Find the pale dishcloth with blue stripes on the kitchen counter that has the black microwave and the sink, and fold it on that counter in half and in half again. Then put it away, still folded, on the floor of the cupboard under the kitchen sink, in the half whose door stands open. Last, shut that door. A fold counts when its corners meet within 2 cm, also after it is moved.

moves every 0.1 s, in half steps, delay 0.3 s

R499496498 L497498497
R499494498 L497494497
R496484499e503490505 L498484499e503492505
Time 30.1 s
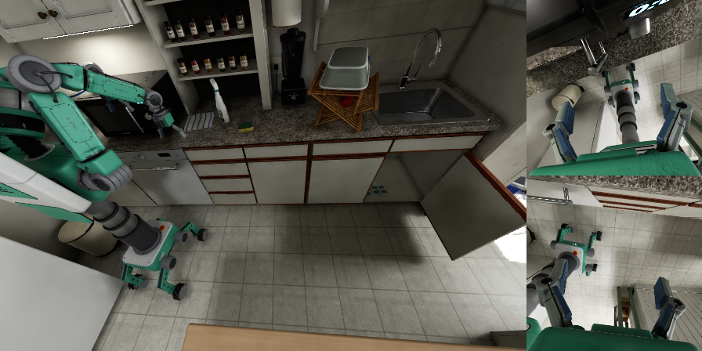C549 R363639454500600500598500482116e322535398 L283616497500600500598500482116e220547441

R496472499e500476506 L498472499e503478505
R498460499e502464507 L497462497e503466505
R499452498e501460502 L497452497e501462502
R499444498e500458500 L497444497e501460502
R497446497e500458500 L497446497e501460502
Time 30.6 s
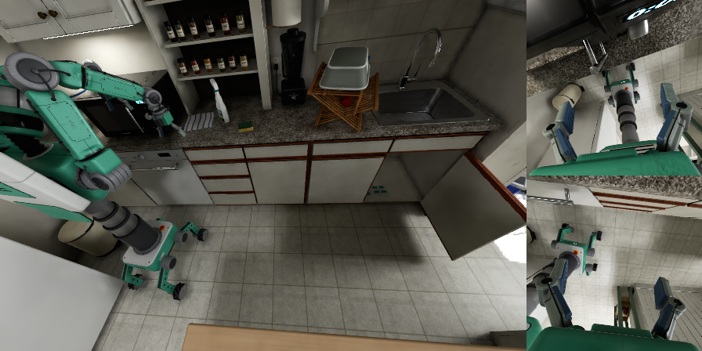C549 R363636454500600500598500482116e322533398 L283613497500600500598500482116e220544441

R496452499e501458504 L499452498e503462505
R496456499e502460507 L498456499e503462505
R498458499e504460507 L498460499e503462505
R499456498e503460505 L497458497e503462505
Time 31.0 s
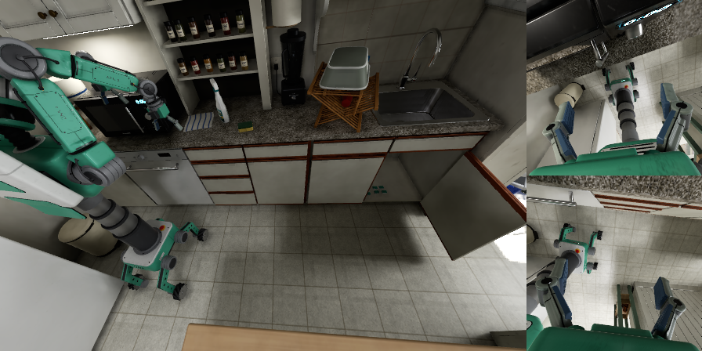C549 R363626454500600500598500482116e321524397 L283603497500600500598500482116e220535440

R499458498e502460507 L497458497e503462505
R497456497e502460507 L497456497e501462504
R497456497e503460505 L496456499e503462505
R498456499e503460505 L496458499e503462505
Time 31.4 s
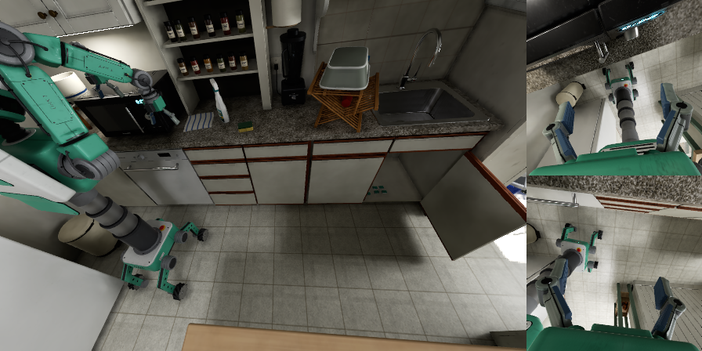C549 R363617454500600500598500482116e321515397 L283594497500600500598500482116e220526440

R498454499e503460505 L499456498e503462505
R499454498e503460505 L499456498e503462505
R497458497e502460507 L497456497e503462505
R497456497e502460507 L497456497e501462504
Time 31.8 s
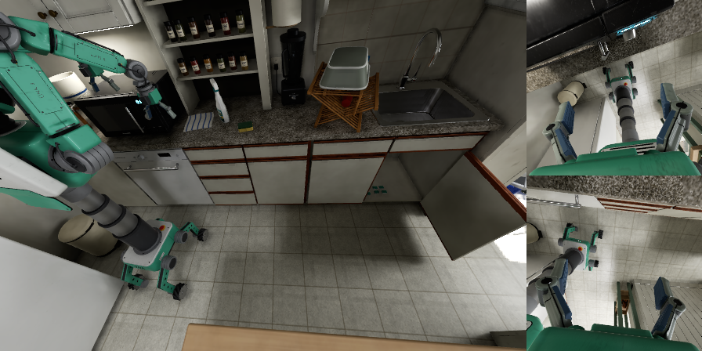C549 R363608454500600500598500482116e321506397 L283585497500600500598500482116e220518440

R496458499e502460507 L497458497e503462505
R498466499e505462512 L496468499e502464507
R497480497e507474512 L497480497e502476507
Le503492505
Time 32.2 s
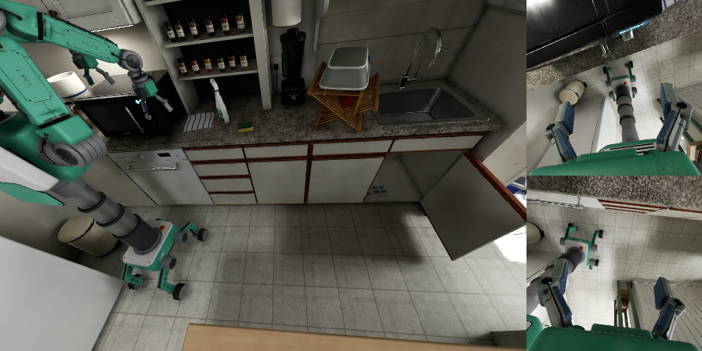C549 R363599454500600500598500482116e321497397 L283577497500600500598500482116e220509440

hold
hold
hold
hold
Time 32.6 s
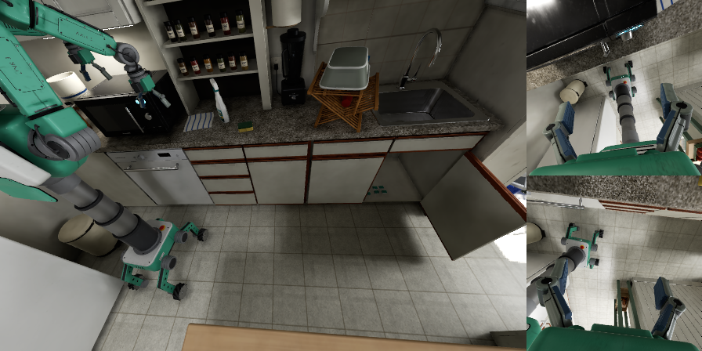C549 R363595454500600500598500482116e322491398 L283572497500600500598500482116e220503441

B501497503
B505487514
B511474528
B515466537
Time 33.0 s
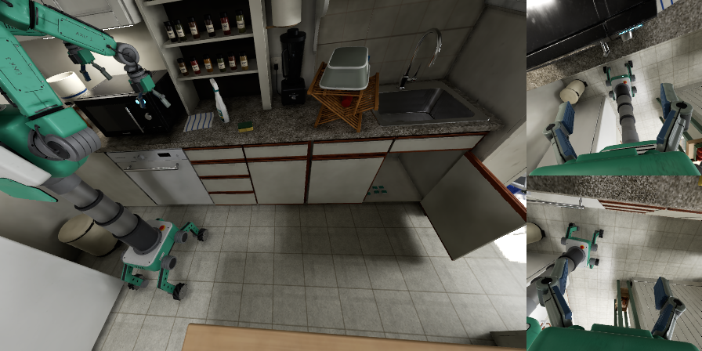C549 R363595454500600500598500482116e322491398 L283572497500600500598500482116e220503440

L520500501 B513469533
B508481520
hold
hold
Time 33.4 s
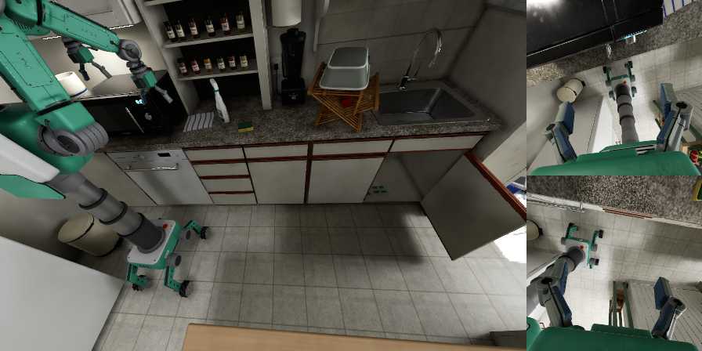C549 R365594463501600500599499489116e330491404 L281572500501600500599499489116e226503440

hold
hold
hold
hold
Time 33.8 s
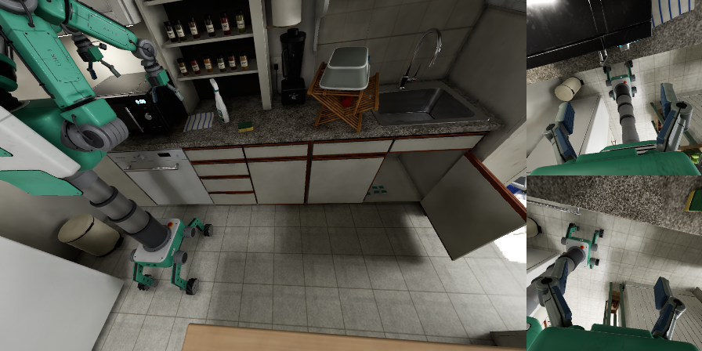C549 R372596468499600500600501492116e334491407 L288573502499600500600501493116e228503439

hold
hold
hold
hold
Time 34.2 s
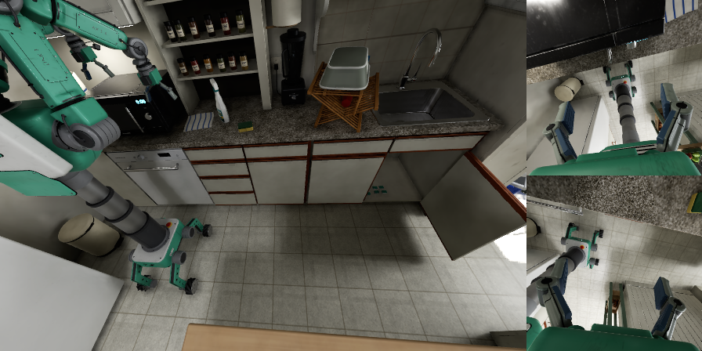C549 R367595468500600500600500493116e333491407 L282572503501600500600499493116e227503440

R492508514500508500500 L494498498
R489522534500518500500
R488538553501526498500
R489546565501532498500
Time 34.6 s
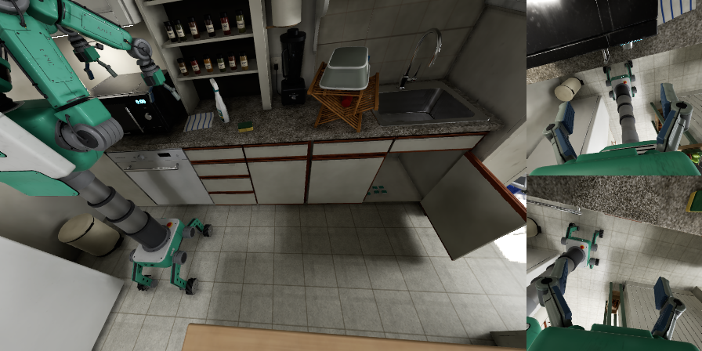C549 R370595468499600500600501493116e334491408 L286572502500600500600500493116e229503440

R490550570500536500500
R492552572500538500500e504544586
R492552570502538501500e513544578
R490550570502536501500e510548573
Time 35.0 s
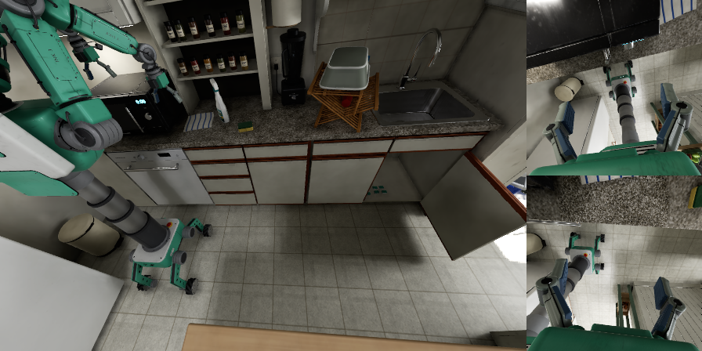C549 R368603478500600500597500475116e333496420 L285573502500600500600500493116e228503440

R490550570502536501500e515550570
R490550570502536499500e511554567
R490550570502536499500e506560566
R490550572502536499500e511562563
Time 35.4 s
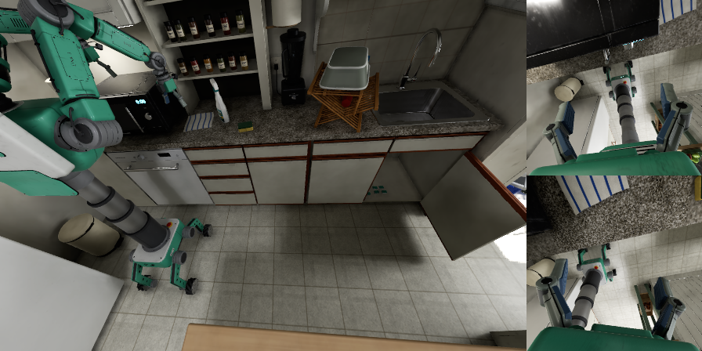C549 R366615494499600499586500450116e334506437 L285573502500600500600500493116e229503440

R490550572502536499500e511566561
R490550570502536501500
R490550570502536501500
R490550570502538499500
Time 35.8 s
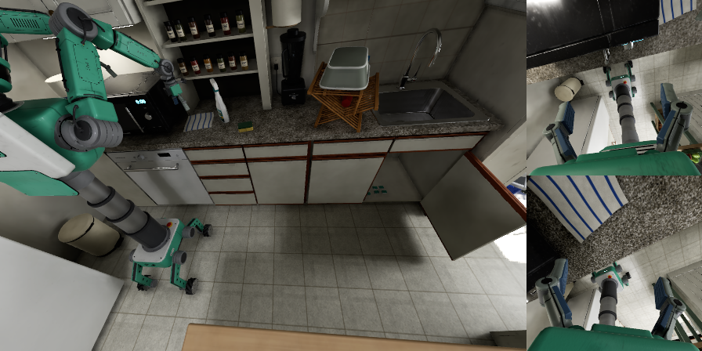C549 R365626509500600499570500429116e335517450 L285573502500600500600500493116e229503439

R490550570501536498500
R490550572502536501500
R490550572502536501500
R491550568502536499500
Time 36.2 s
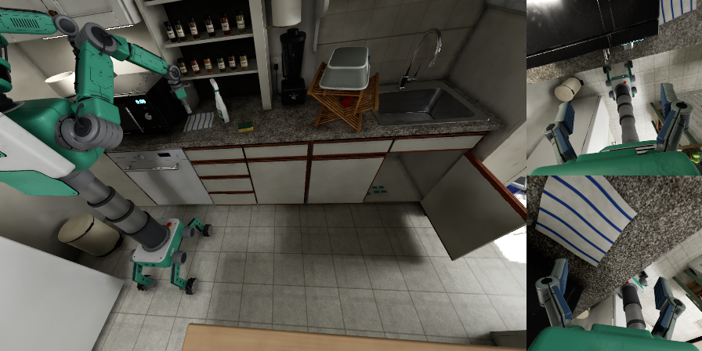C549 R363638525500600499548500412116e335533462 L285573502500600500600500493116e228503439

R492552562502534499500
R495554552502530499500
R496558532502518501500
R497556512
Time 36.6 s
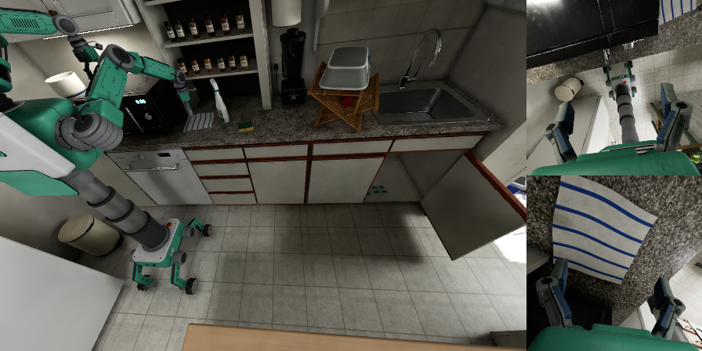C549 R361650540500600499524499403116e337552470 L285573502500600500600500493116e228503439

R499546502
R499534498
R499518496
hold
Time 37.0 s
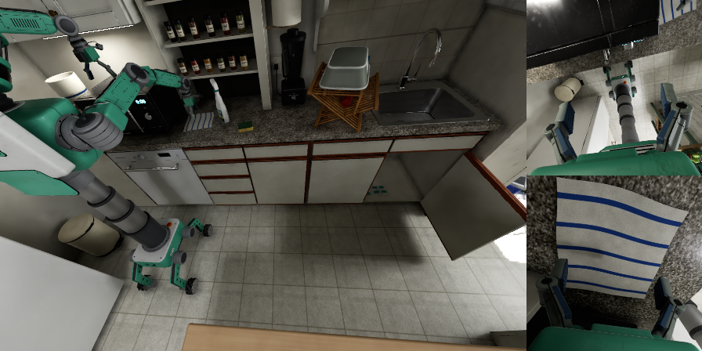C549 R360663548500600499509499400116e341570474 L285573502500600500600500493116e228503439

hold
hold
hold
hold
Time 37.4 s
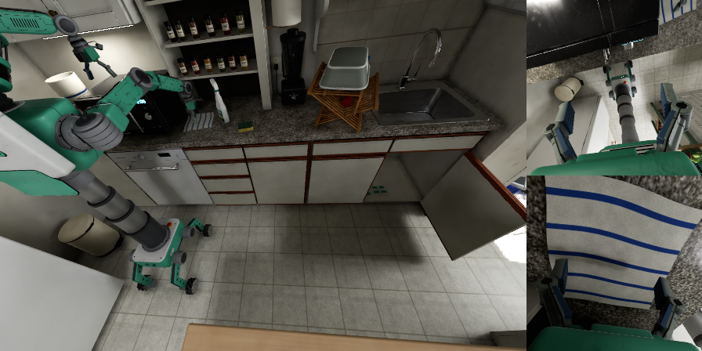C549 R360668549500600500510500400116e342574475 L285572502500600500600500493116e228503439

R497492495
R498492493
hold
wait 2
R498502499
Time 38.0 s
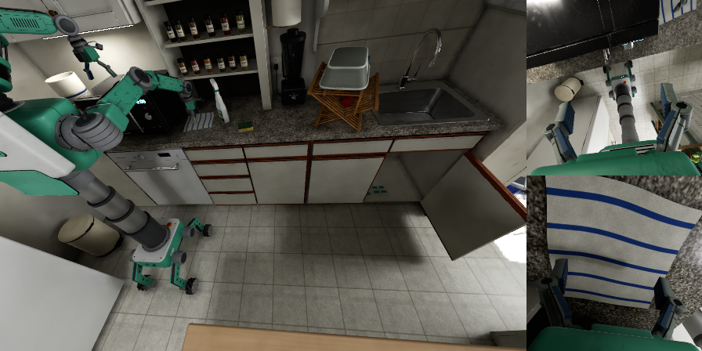C549 R360668548500600500510500400116e342573475 L285572502500600500600500493116e228503439

R501516502
R503528505
R505534505501498498500
R503526503
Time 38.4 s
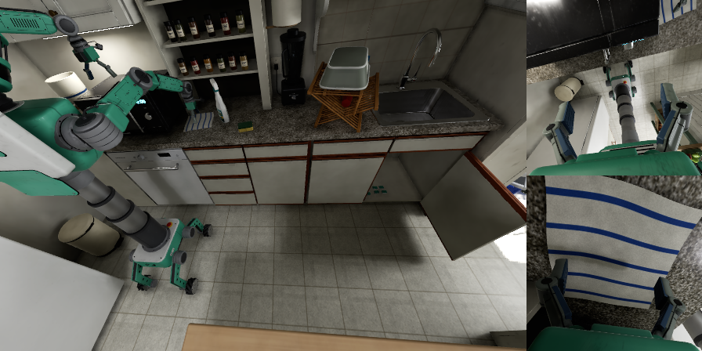C549 R360668548500600500510500400116e342574475 L285572502500600500600500493116e228503439

R500512500
R499502498
hold
hold
